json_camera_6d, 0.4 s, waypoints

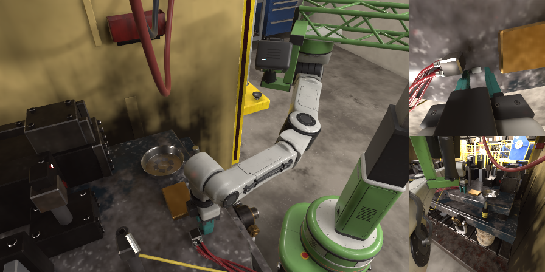R 1 254 780, 1 76 65, -40 -60 70, 36. Camera 859, -1 -76 -65
{"arm": {"position": [0.001, 0.254, 0.780], "rotation": [-0.915, 0.271, -0.298, -0.403, -0.595, 0.695], "gripper": 0.036}}

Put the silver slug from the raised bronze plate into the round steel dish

{"arm": {"position": [0.000, 0.256, 0.781], "rotation": [-0.915, 0.271, -0.298, -0.403, -0.595, 0.695], "gripper": 0.036}}
